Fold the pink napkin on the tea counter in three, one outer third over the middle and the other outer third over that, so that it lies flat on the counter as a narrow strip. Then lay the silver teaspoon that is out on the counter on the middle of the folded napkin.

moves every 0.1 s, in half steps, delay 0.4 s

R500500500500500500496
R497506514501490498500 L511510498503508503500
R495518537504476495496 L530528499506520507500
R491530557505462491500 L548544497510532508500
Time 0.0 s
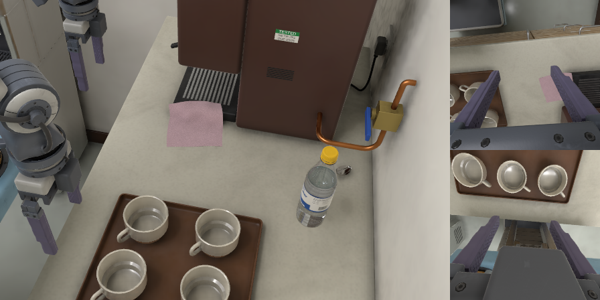C548 R451658355500600500482500402080e398564314 L442666453500600500518500598080e407563402

R492536567508456490496 L559552501511540511497
R491540569509452488500 L563552502513542511500
R489542569509452488496 L566550506513542511500
R489544569509452488500 L566550506514542509500
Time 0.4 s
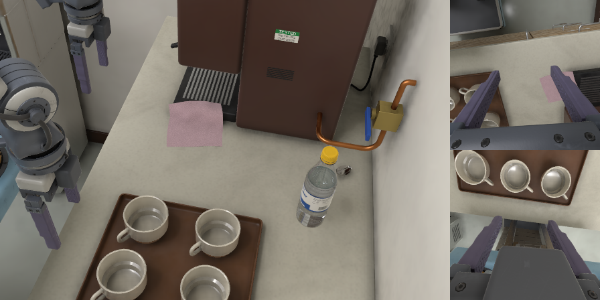C548 R451659358502600501489501401072e398565314 L445669453498600502524498597080e408563403

R487544568509452488496 L568550506514542509500
R490544567509452488500 L567550508514542509500
R490546567509452488496 L569548511513542511500
R491548565509452488500 L568548513513542511500
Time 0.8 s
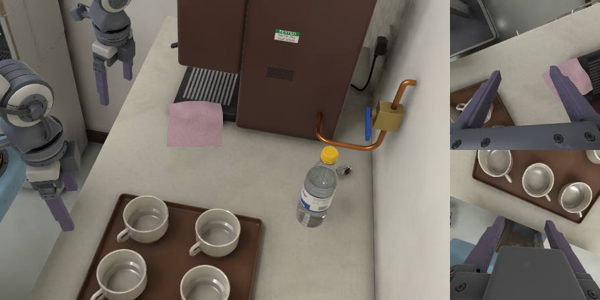C548 R449666369507600506515505401064e400566319 L455677453493599510546495589077e417566409

R489550562509454488496 L568548513513542511497
R489552562509454488500 L567550515514542509500
R490552560507452488496 L568548517514542509500
R490554560507452488500 L568550519514542509500
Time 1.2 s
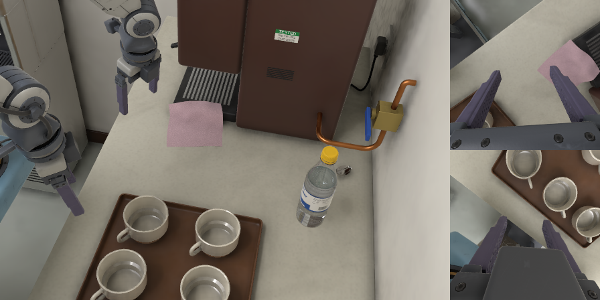C548 R448673380511599513542507409056e402568325 L466685455490598519566492575077e428570413

R491556559509452488496 L565550520513540511500
R490558556509452488500 L562552521513540511500
R491560552509452488496 L562554523513542511497
R492562550509452488500 L558558526513542511500
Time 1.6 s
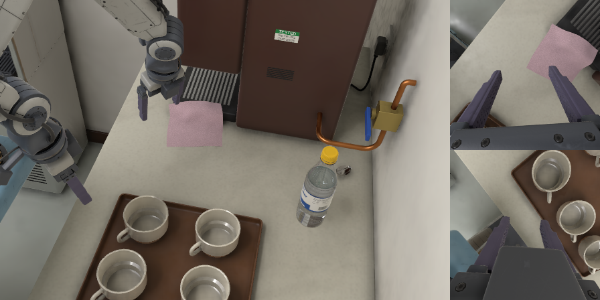C548 R446682390513597520565507424048e405571332 L477693457490595529582492556074e440576415

R492564548509452488496 L553560529514542509500
R493564542508454490500 L544562530514540509500
R495564535506456489500 L535562532512540509500
R497556525506462489500 L524554528510534508500
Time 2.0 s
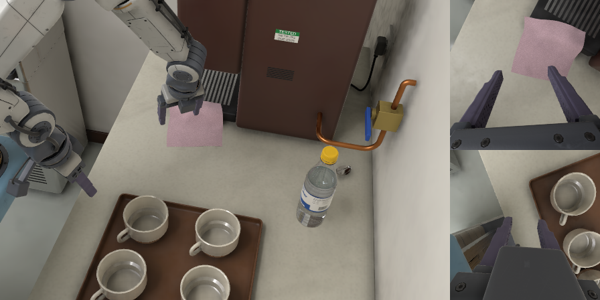C548 R444691400512595528583505445040e408576339 L488702461491592538593495535071e450585417

R499538515505474493500 L514536520507522505500
hold
hold
hold
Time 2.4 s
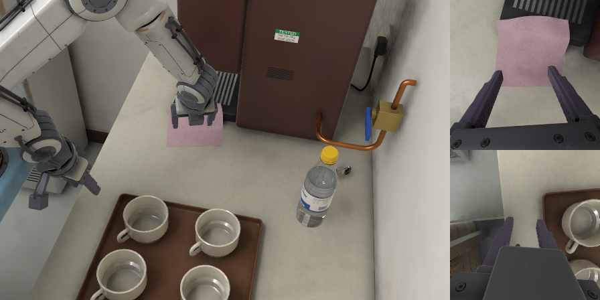C548 R443702406510593534595502468036e412583347 L495712466495589545599499513071e459594419

hold
L500522500
L500542500
L500548500
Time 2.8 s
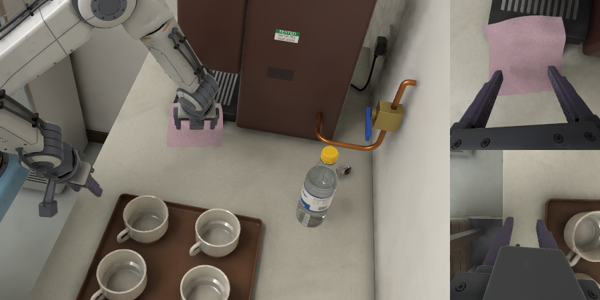C548 R443705408509593537597500476036e414586350 L496715468497588548600500506071e461598421

L500534500
L500520500
L500514500
hold
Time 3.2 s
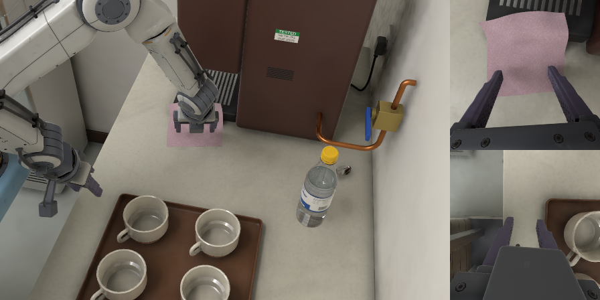C548 R443705408509593537597500476036e414586350 L496719468497588548600500506071e462600421

L500508500500500500497
L500508500500500500509
L498508499
hold
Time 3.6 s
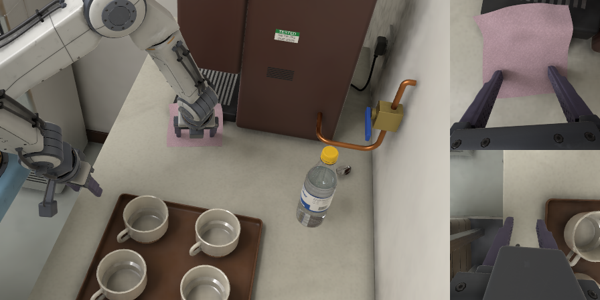C548 R443705408509593537597500476036e414586350 L496722468497588548600500506071e464603422

hold
hold
hold
L493506497497502501500
L484502492497504501500
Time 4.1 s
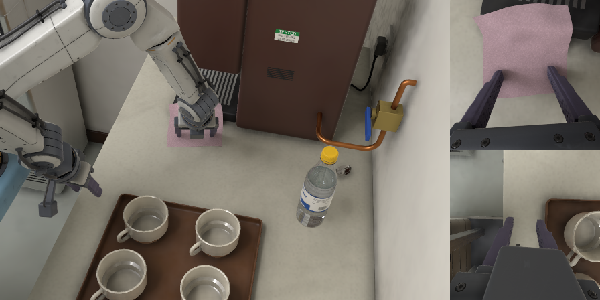C548 R443705408509593537597500476036e414586350 L496722468497587548600500506070e464603422

L472502483496508500500
L460502476496510500500
L450502468494514500500
L443502464494516500500
L441502458494518500500
L442502455493518502500
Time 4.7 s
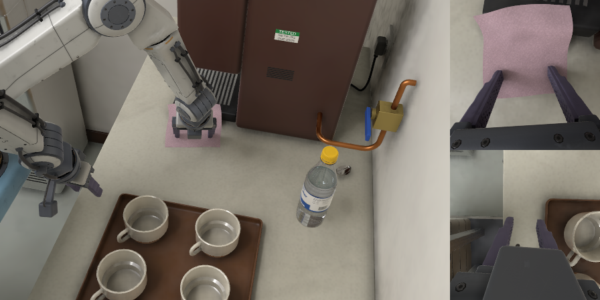C548 R443705408509593537597500476036e414586350 L494722467498588548600500504070e464602422

L446502452491520501500
L448502451491520501500
L451502447491518501500
L454502446493518502500
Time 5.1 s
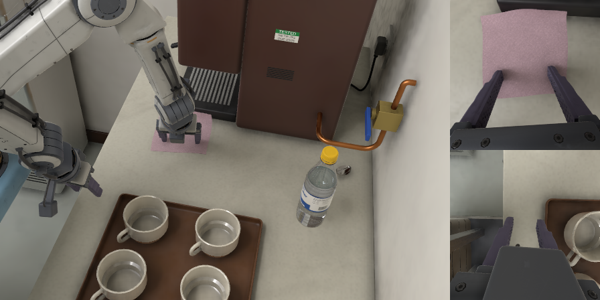C548 R443705408509593537597500476036e414586350 L486722462502589545600500496070e460597421

L459502444493516502500
L462502443493514502500
L467502440493510502500
L471502440493506502500
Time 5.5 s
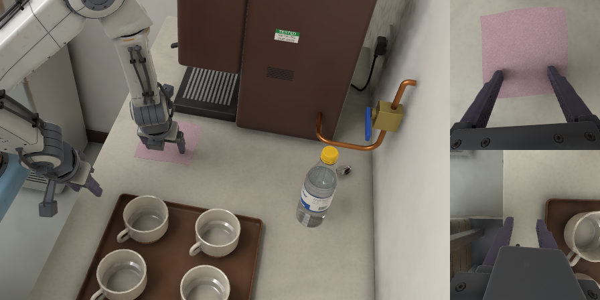C548 R443705408509593537597500476036e414586350 L478722454506591541599500485070e458593420

L477502442
L482502451495500502500
L489502468
L496500483
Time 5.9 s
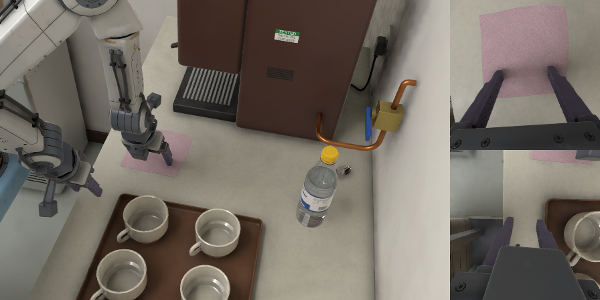C548 R443705408509593537597500476036e414586350 L471722445509592537597500477070e457591417

L500490496
R502500505 L501480503497500501490
R515502529 L498468527496500500489
R530506556 L494462555496500500487
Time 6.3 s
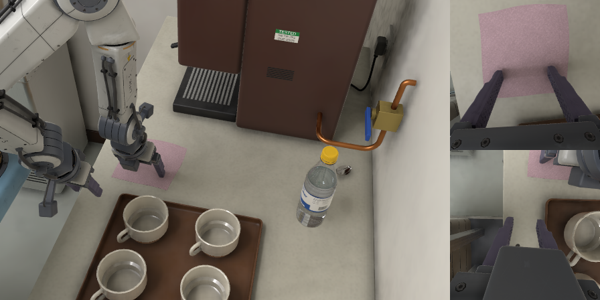C548 R443705408509593537597500476036e414586350 L468722436509593535597500476070e458590413

R541512578 L490470582
R547516586 L487482596497500501489
R547524584 L486496604497500501500
R548532582 L485506601496500500500
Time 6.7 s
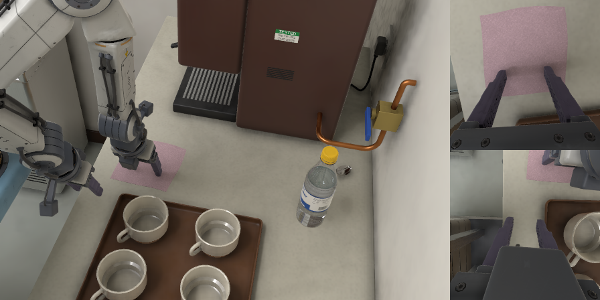C548 R444705409509593537597500476036e415586350 L468720436508594533597500476059e455587413

R545548573 L490506573
R539556560 L495504541
R526546538 L499500515
R516526521
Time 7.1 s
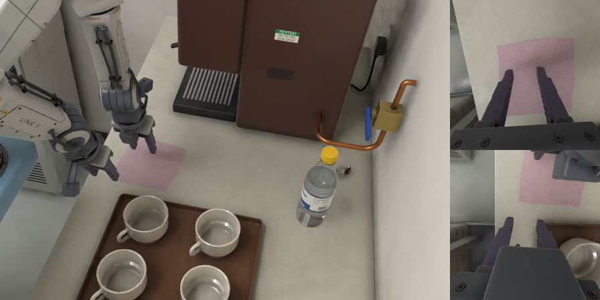C548 R451708422509593536597500476036e418595357 L466716451508595531597500476036e447584422

hold
hold
R500500500
hold
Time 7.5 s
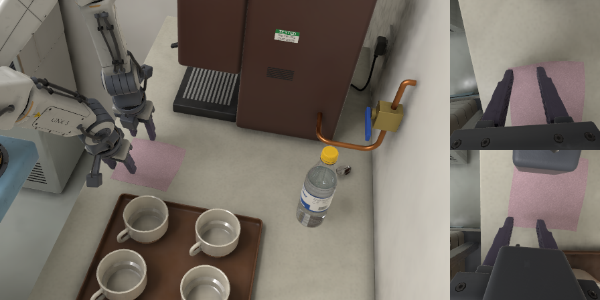C548 R457716432509593536597501476036e422607363 L465717460508595530597500476036e445586429

R499508497500502500500 L501508496500502500500
R496522494500506500500 L503522493500506500500
R497530492500508500500 L504530491500508500500
R496528494 L503528493
R499520497 L501520496
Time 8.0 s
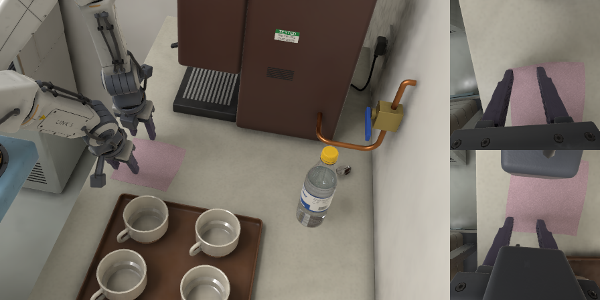C548 R458717433509593537597500476036e423609364 L465717460508595530597500476036e445586429

R498516499 L501514498
R500512500 L500510500
L500506500
hold
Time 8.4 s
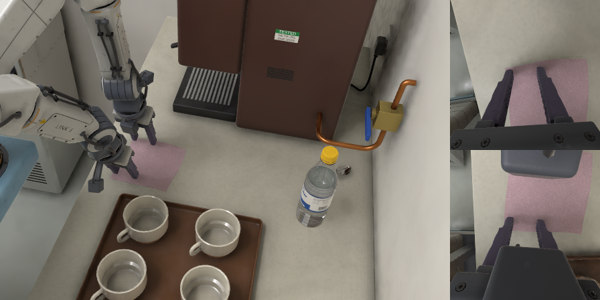C548 R458721432510593536596500473036e423610365 L465721459509595530596500473036e447589430

hold
R503502499500500500494 L503504499500500500494
R505502498500500500490 L504502500500500500490
R508502497500500500493 L507502498500500500490
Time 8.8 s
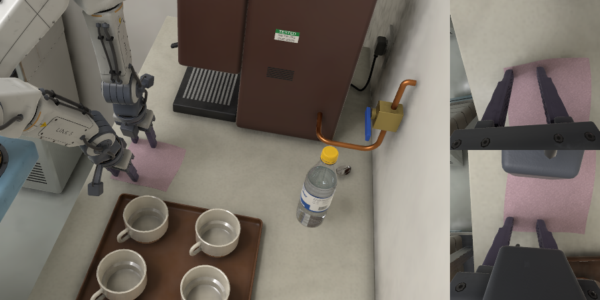C548 R458723432510593537596500472036e423612365 L465723459509595530596500472036e448590431

R508502497500500500490 L510502497500500500490
R510502497 L511502498
R510502497497500501494 L512502496500500500490
R510502495 L512502496498500499490
R510502495500500500495 L512502496498500499492
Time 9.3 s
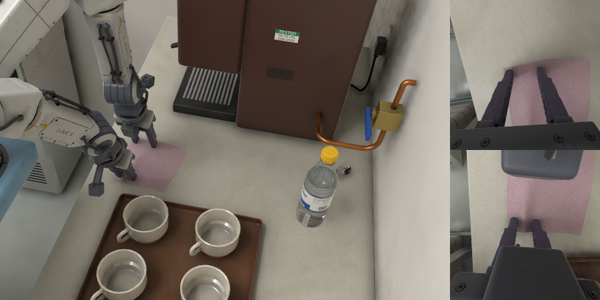C548 R458723432511592537596500472023e423612365 L466723459509595530596500472036e448590430

R512502496500500500500 L511502498500500500492
R512502496 L511502498500500500497
hold
hold
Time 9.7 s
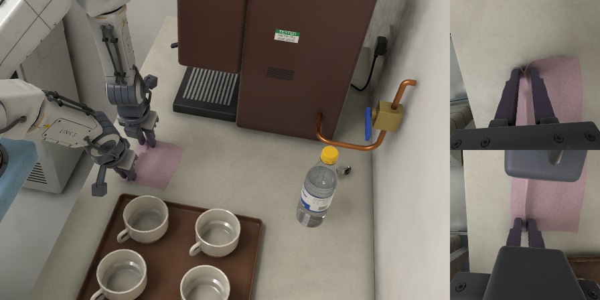C548 R460723432510593536596500472010e424612365 L468723458509595530596500472017e449590429

hold
L502502501
R501502498
hold
